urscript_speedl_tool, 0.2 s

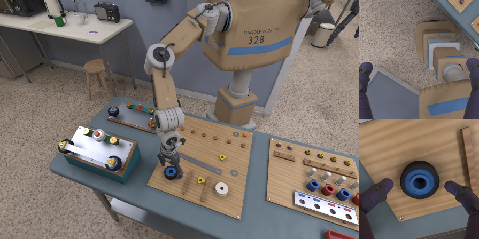R -36 733 425, 0 100 0, 73 0 -69, 71, tips 0 -44 146, 0 44 147. L 647 312 765, 0 100 0, -93 0 -37, 126, tips 0 75 146, 0 -74 147. Base. Camera 1653, 0 71 70, 100 0 0

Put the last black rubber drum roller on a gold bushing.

speedl(in_tool([0.000, -0.001, 0.050, 0.00, 0.00, 0.00]), a=5) # right
rq_move(111) # right
set_thumb([0.000, 0.000, 0.000]) # right
set_index([0.000, 0.000, 0.000]) # right
speedl(in_tool([0.000, 0.000, 0.000, 0.00, 0.00, 0.00]), a=5) # left
rq_move(0) # left
set_thumb([0.000, 0.000, 0.000]) # left
set_index([0.000, 0.000, 0.000]) # left
set_base([0.000, 0.000, 0.00])
